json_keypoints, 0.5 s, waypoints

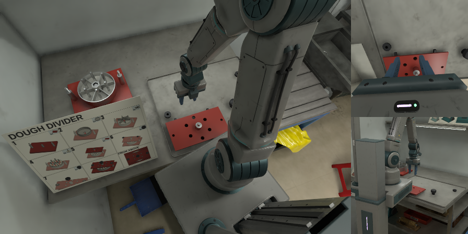R 367 -44 121, 0 0 -100, -20 -98 0, 47. Base. Camera 48 224 809, 36 -24 -90, -51 -86 2
{"arm": {"points": [367.1, -44.3, 241.1, 373.6, -11.2, 121.1, 360.1, -77.1, 121.1]}, "base": [0.0, 0.0, 0.000]}

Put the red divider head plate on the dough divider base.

{"arm": {"points": [365.4, -44.3, 241.7, 372.2, -11.2, 121.7, 358.8, -77.2, 121.7]}, "base": [-96.8, 0.1, -0.003]}
